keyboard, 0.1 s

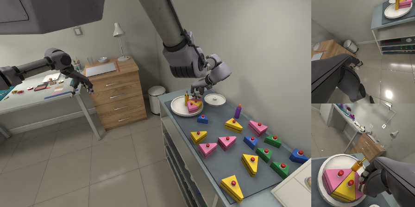R 192 514 743, -3 100 8, -70 -8 71, 5, tips 15 38 124, 21 57 125, 5 59 125, -12 43 56, -28 40 51. L -455 392 701, -19 94 -28, -49 -34 -81, 96, tips 15 12 123, 26 -105 124, 5 -106 125, -16 -106 122, -40 -102 103. Base. Camera 604, -6 58 81, 99 11 0

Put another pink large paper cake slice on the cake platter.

R> f1 x5
